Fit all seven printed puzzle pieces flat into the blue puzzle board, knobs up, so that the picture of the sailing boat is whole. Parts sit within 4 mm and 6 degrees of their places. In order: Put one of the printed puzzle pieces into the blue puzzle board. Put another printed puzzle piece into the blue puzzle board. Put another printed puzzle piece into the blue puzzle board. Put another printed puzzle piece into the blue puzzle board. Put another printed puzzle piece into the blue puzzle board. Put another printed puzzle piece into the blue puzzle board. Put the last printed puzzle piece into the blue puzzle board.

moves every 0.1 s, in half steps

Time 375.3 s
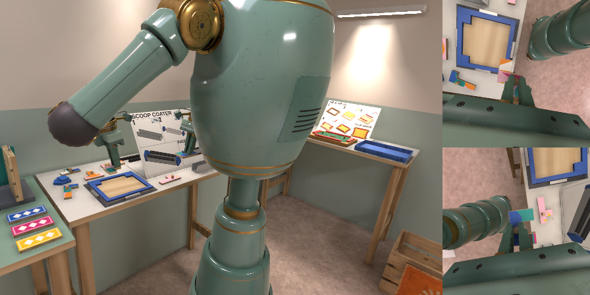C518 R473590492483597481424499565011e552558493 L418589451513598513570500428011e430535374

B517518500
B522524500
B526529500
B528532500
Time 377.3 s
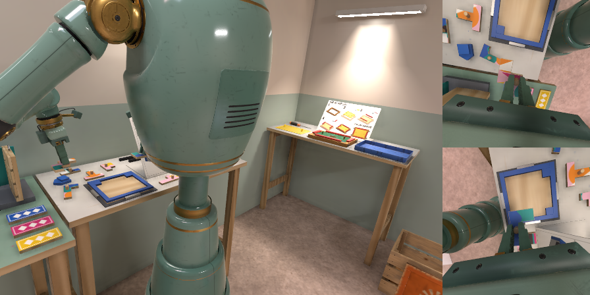C518 R430592487483597481424500565011e509558490 L377590449513598513570500428011e389535372

R472526466500498500500
R469528461e477494508
R468530459e478494518
R469532461
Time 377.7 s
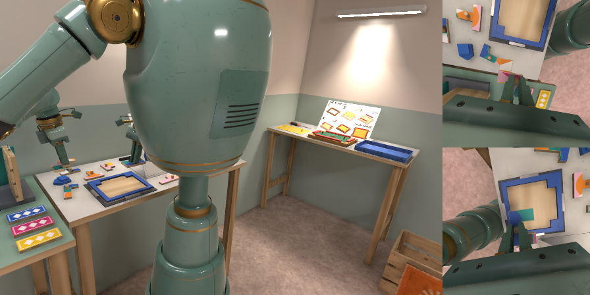C518 R423599479484597481424500565011e505557491 L377590449513598513570500428011e389535372

R469532461499498501500e473492514
R469532461e468490516
R470536462e468488510
R472538464e466486513
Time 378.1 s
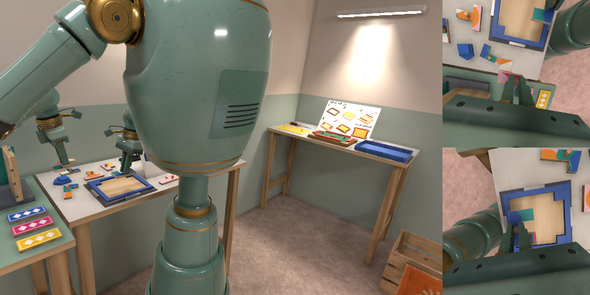C518 R416607470484597481423500564011e498554493 L377590449513598513570500428011e389535372

R476542471e464484523
R481548477e467486517
R488548484e474488510
R493542493500498500500e480488511
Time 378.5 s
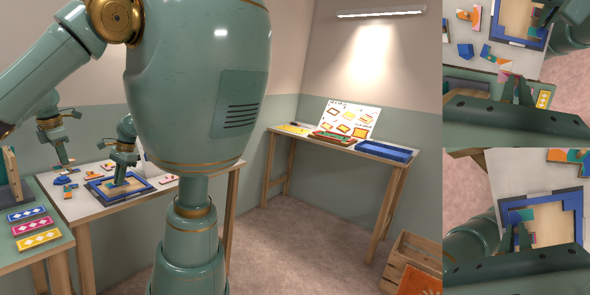C518 R413617466484597481423500564011e491551496 L377590449513598513570500428011e389535372

R497530497
R499518499
R500508497
hold
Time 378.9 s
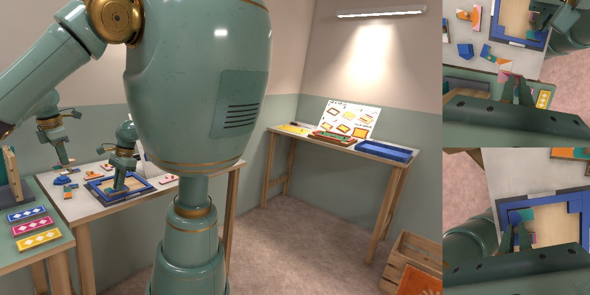C518 R412621465484597481423500563011e488550497 L377590449513598513570500428011e389535372

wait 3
R503502500
R501504499
R501504499
R501504499
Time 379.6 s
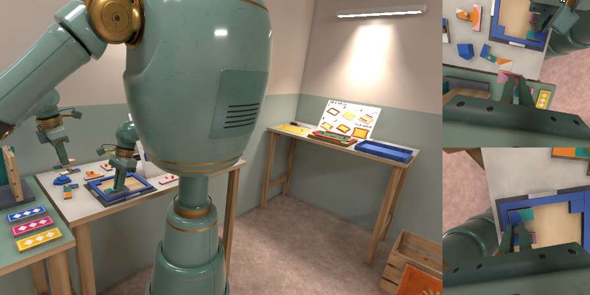C518 R412621465484597481423500563011e488550496 L377590449513598513570500428011e389535372

R501504499
R501504499
R500504500
hold
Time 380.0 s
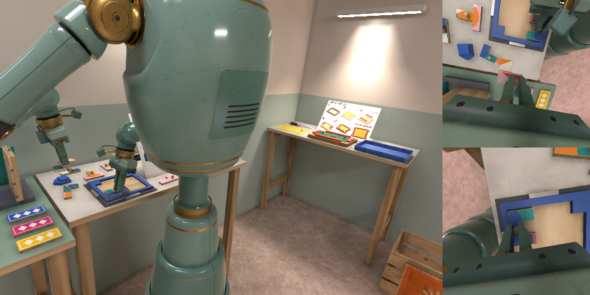C518 R413623465484597480423500563011e488550496 L377590449513598513570500428011e389535372

R501502501e498496510
hold
Re495496513
R499500499
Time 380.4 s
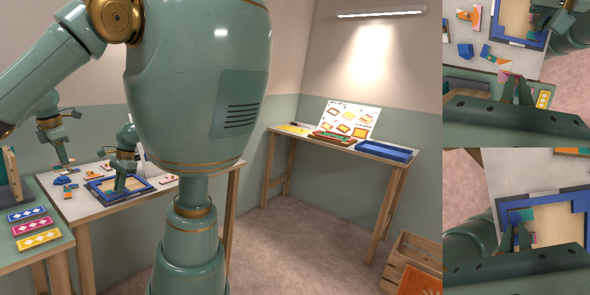C518 R413623465484597481423500563011e488549498 L377590449513598513570500428011e389535372

R500502500
R500502500
R500502500
R501502499
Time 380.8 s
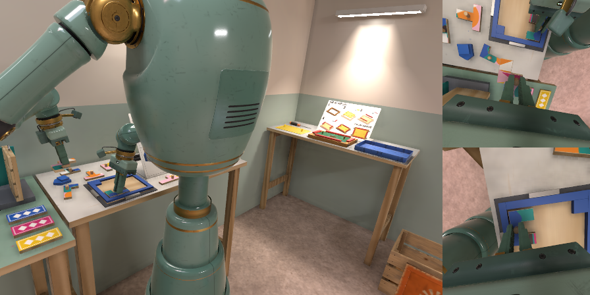C518 R412624465484597481423500563011e487549498 L377590449513598513570500428011e389535372

hold
R501504499
R500500500
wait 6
R501500499
R502498496
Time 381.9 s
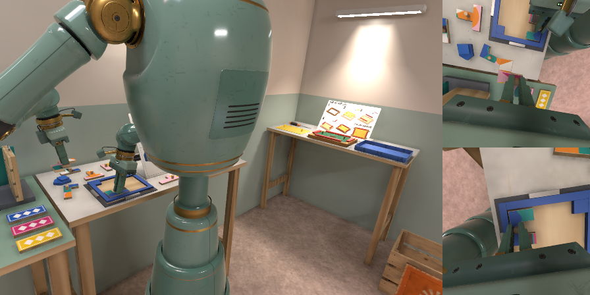C518 R412624465484597481423500563011e487549498 L377590449513598513570500428011e389535372

hold
hold
R501500499
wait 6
R499498499
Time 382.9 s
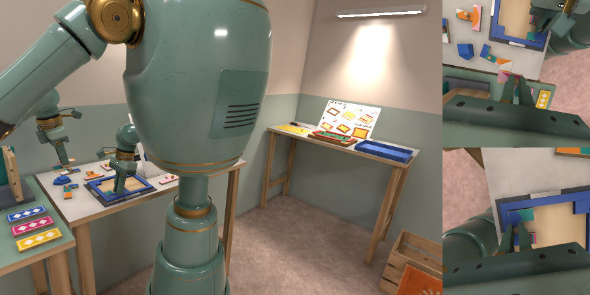C518 R413624464484597481423500563011e487549498 L377590449513598513570500428011e389535372

hold
hold
R500500500
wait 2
R500500497
hold
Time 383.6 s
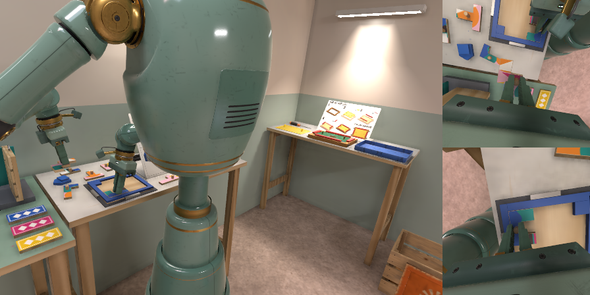C518 R412623464484597481423500563011e487549497 L377590449513598513570500428011e389535372

hold
hold
hold
R499498499
hold
hold
R500500500
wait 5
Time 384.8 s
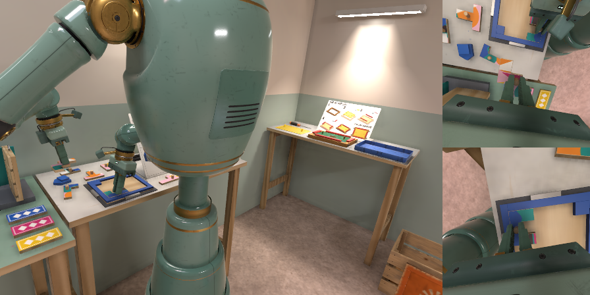C518 R412624464484597481423500563011e487549497 L377590449513598513570500428011e389535372

R500498500500500500515
R500498500500500500509
hold
hold
hold
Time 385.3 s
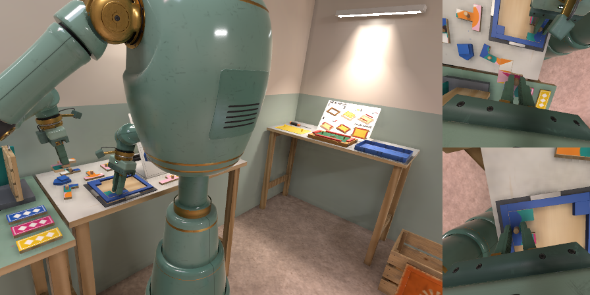C518 R412623464484597481423500563020e487549497 L377590449513598513570500428011e389535372

R501494499
R501488499 L501500501
R501482501 L504502504
R501470501 L510504507
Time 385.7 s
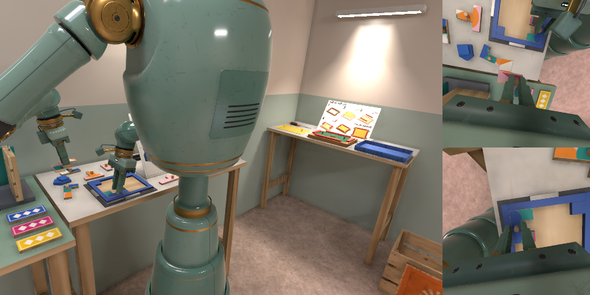C518 R412620464484597481423500563020e487549498 L378590449513598513570500428011e389535372

R501452501 L515506513
R514442509500504500500 L519510518
R530442524500512500500 L522512521
R547452536500518500500 L525512521
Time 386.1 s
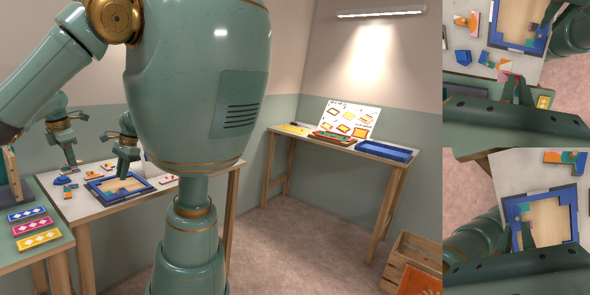C518 R416608467483597482427500568020e493551502 L382593453513598513570500428011e390537375

R561468545500520500500 L526514522
R569478551499522499500 L525514524
R570482552499522499500 L523512525
R569484554500524500500 L525512524
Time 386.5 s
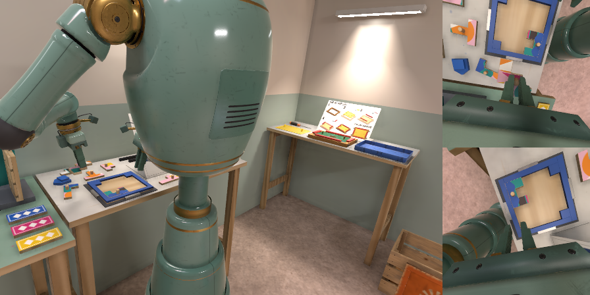C518 R431603478480597484439500579020e508554510 L387596458513598513570500428011e393541380

R569484551500524500500 L523514522
R569484551500524500500 L523514522500498503500
R569484554499524499500 L525512524e518518522
R569486554499526499500 L526512522
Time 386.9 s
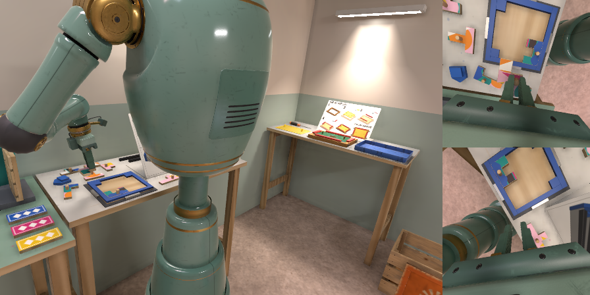C518 R446599490477596488454500589020e526553516 L392599463512598513570500429011e395544384

R567488552500530500500 L525514521
R565492549501532499500 L523514522
R563494548501532499500 L523514522
R561494545500532500500 L523514522
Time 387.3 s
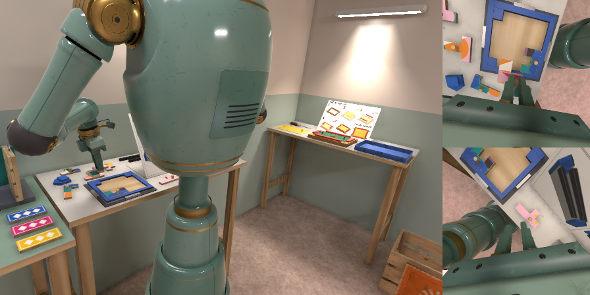C518 R460597500474596494476500597020e542549520 L397602468512598512570500429011e398547389

R559494543499532499500 L523516522
R556494543499532499500 L523516522
R558496545500532500500 L520518522
R558496545501532499500 L518522519
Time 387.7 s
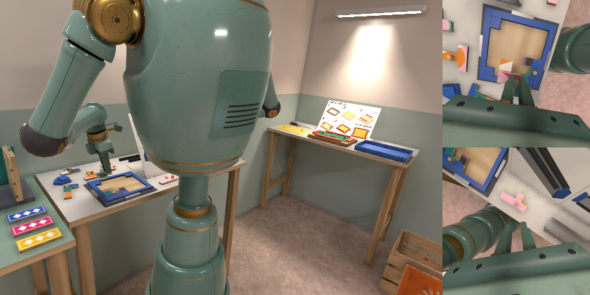C518 R472596510474597499500501600020e556542523 L402606473512598512570500429011e401549393

R558496545501532499500 L518524516
R559494543500532500500 L516526515
R559494543500532500500 L515528513
R559494543500532500500 L514530512
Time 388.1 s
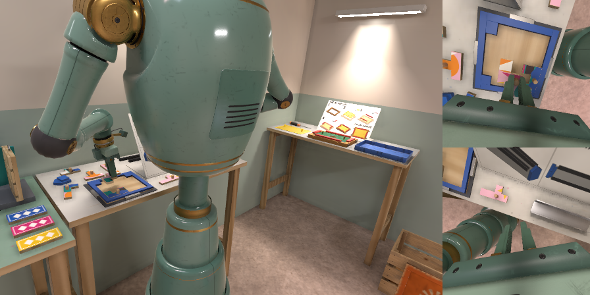C518 R485595519475597506524501597020e568531526 L405612476512598512570500429011e404551397

R558494542500532500500 L514530512
R555496542501530499500 L511530512
R550496536500528500500 L510526510
R540496528500522500500 L507520507
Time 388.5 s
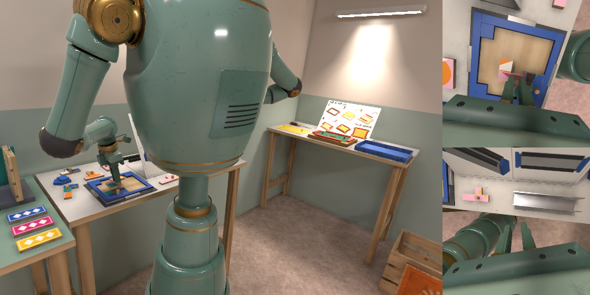C518 R497594527476597511545501589020e577519529 L408619479512599512570500429011e407553400

R526498519500514500500 L504512504
R514498509501508499500 L501506501
R506498503
hold
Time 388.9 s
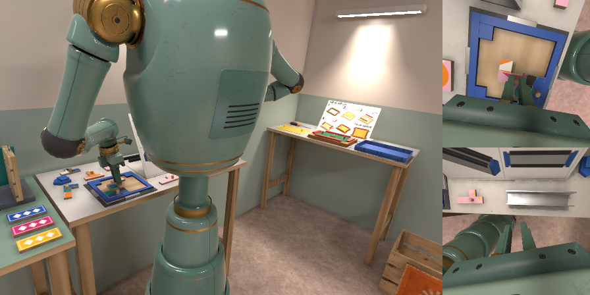C518 R499594529478597513549500587020e579515530 L408620479512598513570501429011e408553401

hold
L501500499
L501502499
L503504500
L503504500500498500500
L503504500
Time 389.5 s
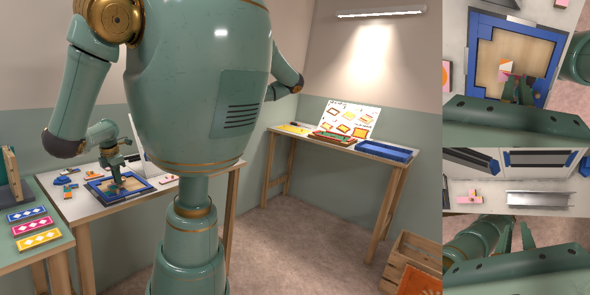C518 R499594529478597513549500587020e579515530 L408621479512598513571501429011e408553401

L501504499
hold
L500502497
L500504500
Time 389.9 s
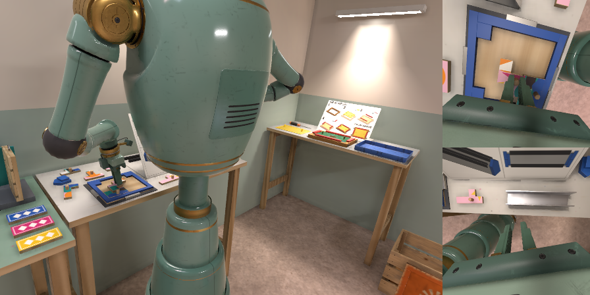C518 R499594529478597513549500587020e579515530 L409621479512598513571501430011e408553401

L500504500
R500500500 L500502500
L500502500
L500504500
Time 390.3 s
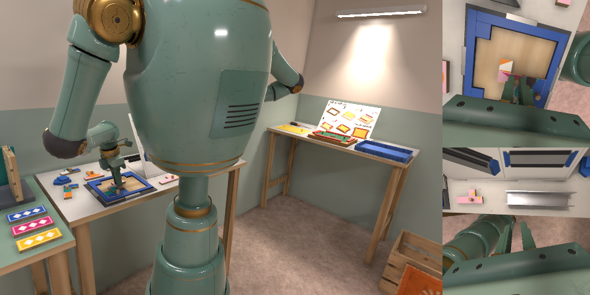C518 R499594529478597513549500587020e579515530 L409622479512598513571501429011e409553401

hold
L500502500
L499502499
L499504499
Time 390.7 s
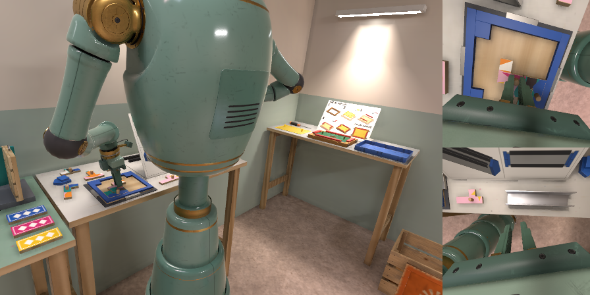C518 R499594529478597513549500587020e579515530 L409623479512598513571501430011e409553401

hold
L500502500
L501504501
L500500500
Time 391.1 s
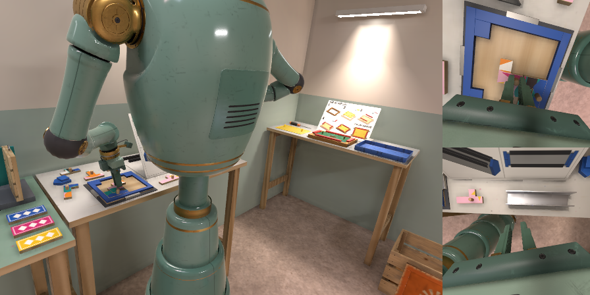C518 R499594529478597513549500587020e579515530 L408624479512599513571501430011e409553402

hold
hold
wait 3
L503500500
hold
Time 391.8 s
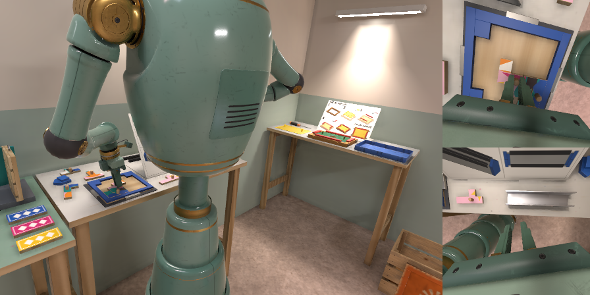C518 R499594529478597513549500587020e579515530 L409624479512598513571501429011e409553402

hold
hold
L501500499
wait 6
L500498500
L499496499
L500498500
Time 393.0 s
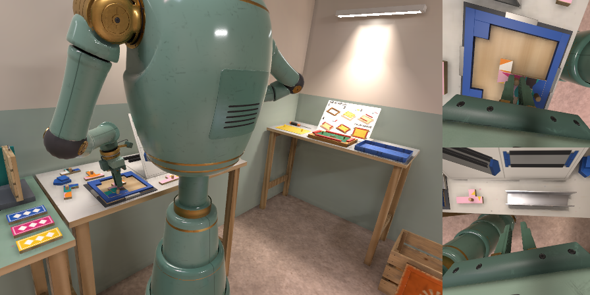C518 R499594529478597513549500587020e579515530 L409623479512598513571501429011e409553401

L500502500
hold
hold
L500500500500500500514
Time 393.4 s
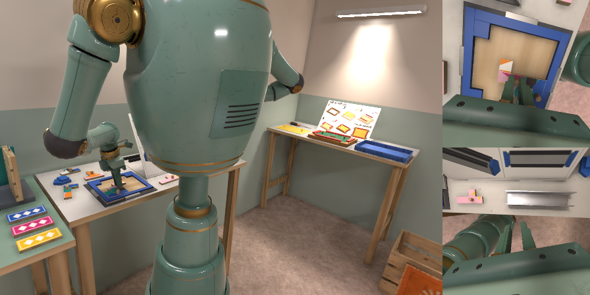C518 R499594529478597513549500587020e579515530 L409624479512598513571501430011e409553402

L500500500500500500509
hold
hold
L500498500
L500494500
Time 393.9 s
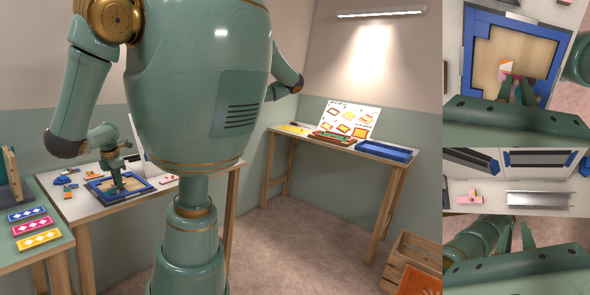C518 R499594529478597513549500587020e579515530 L409623479512598513571500430020e409553402

L500492500
Le480492499
L500498500e462482503
Le455478504
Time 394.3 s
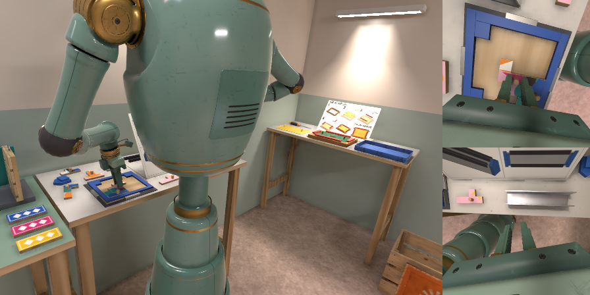C518 R499594529478597513549500587020e579515530 L409623479512599513571501430020e405551402

L499498499500500500506e456476505
L501494499e466480504
L500484500
L501466499
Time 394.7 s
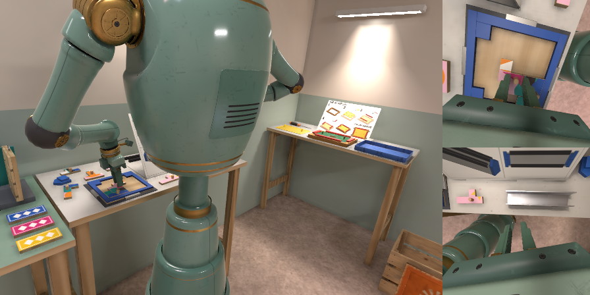C518 R499594529478597513549500587020e579515530 L409621479511599513571501430026e398547402

L503446500
L519440512499500501500
L541446527496500501500
L561458539494500503500
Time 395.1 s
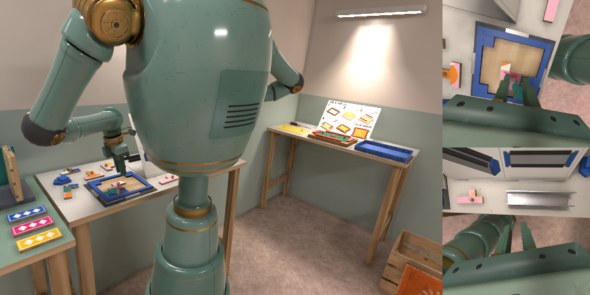C518 R499594529478597513549500587020e579515530 L413609481511599512571501430026e396546404

L572472545494500505500
L576480547494500505500
L576482550494500505500
L575484548494500505500
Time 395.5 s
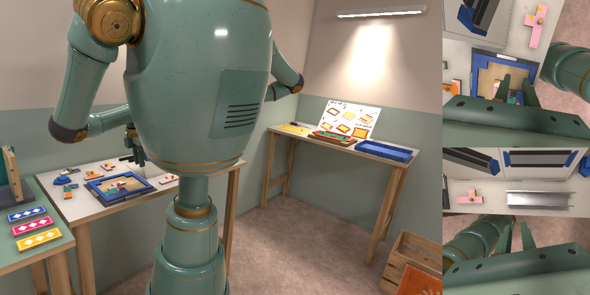C518 R499594529478597513549500587020e578515530 L429604491507599507571500430026e404548418

L576484550494500505500
L576484547494500505500
L575484545494500505500
L570486544497500506500
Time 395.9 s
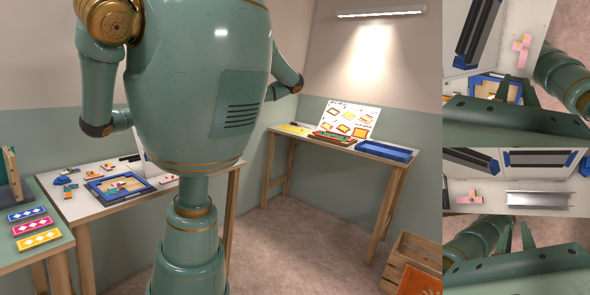C518 R499594529478597513549500587020e578515530 L445601502503600503571500430026e416548434

L562486541497500506500
L547488530e534482545
L530492518499500501500
L515496508
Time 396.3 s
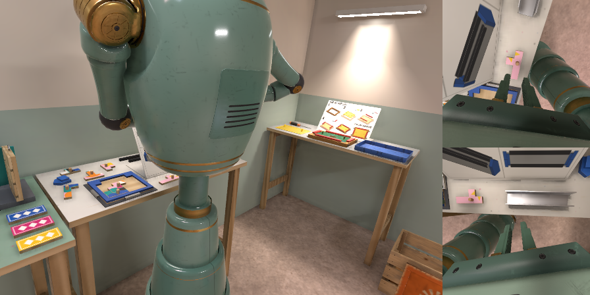C518 R499594529478597513549500587020e578515530 L456599509500600500571501430026e424544443

hold
hold
L500500500
hold
R500504500e499504501 L501504501e501506501
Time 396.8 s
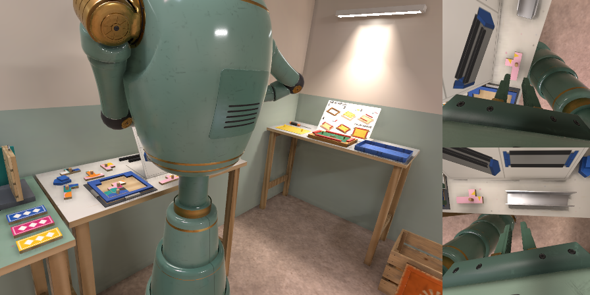C518 R499594529478597513549500587020e579515530 L456599509500600500571500430026e424544444

R500518500e498516504 L501518499e500520503
R500534500e498532504 L501534499e499536501
R500546500e497542503 L500546500e499544501
R500554500e497546500 L500554500e500546500
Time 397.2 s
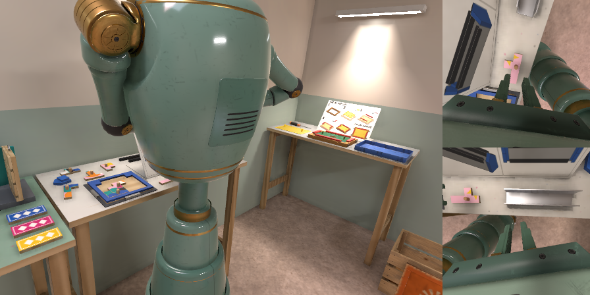C518 R499601529478597513549500587020e578521531 L457606509500600500571500430026e424551444

R500548500e497544500 L500550500e499544501
R500540500e498538504 L499540499e499544501
R501538499e497536506 L499536499e499544501
R499536499e498534507 L500536500e497544503
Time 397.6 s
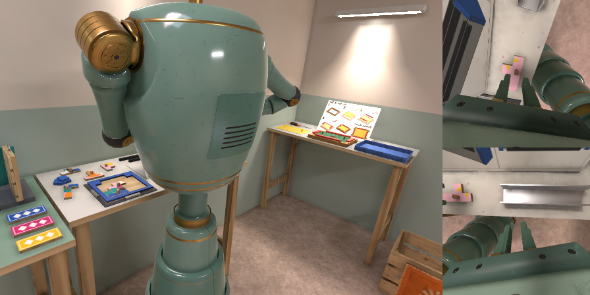C518 R499611529478597513549500587020e578530531 L456616509500600500571500430026e424560444

R499524499e498526510 L500526500e497540503
hold
hold
hold
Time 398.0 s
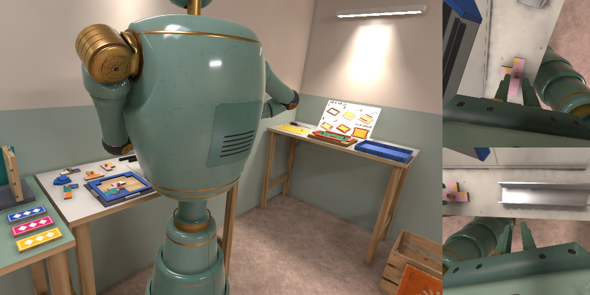C518 R499614530478597513549500587020e577533533 L456619509500600501571501430026e424565444

hold
hold
L500502500500500500495
hold
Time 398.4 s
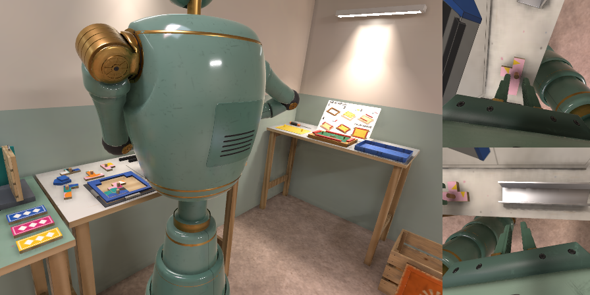C518 R499614529478597513549500587020e577533532 L456619509500600501571501430021e424565444

L501506499
L501512499
L500514500
L500514500
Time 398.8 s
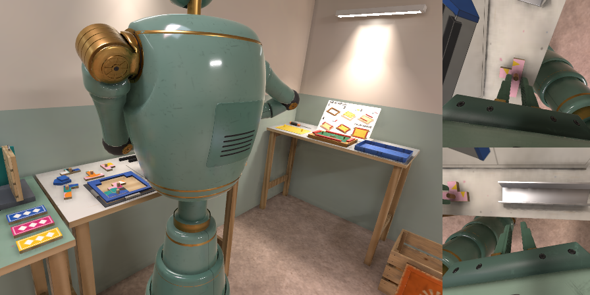C518 R499614529478597513549500587020e577533532 L457622509500600500571500430021e424565444

L500514500
L501516499
L501514499
L500510500
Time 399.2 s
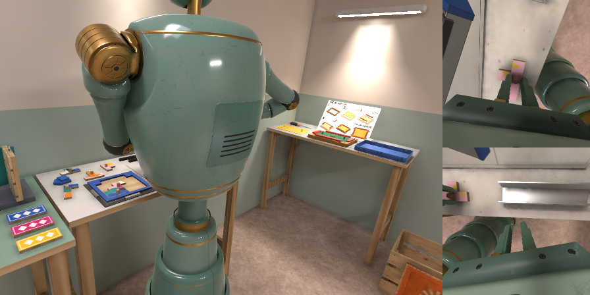C518 R499614529478597513549500587020e577533532 L457625509500600500571500430021e424565444

L500508500
hold
L500502500
L500500500500500500479
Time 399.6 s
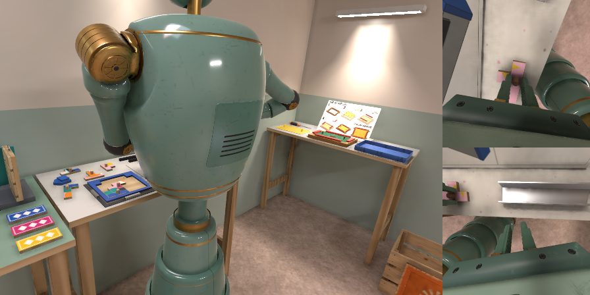C518 R499614529478597513549500587020e577533532 L457626509500600500571501430021e425565444

hold
hold
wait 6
L499498499
L499496499
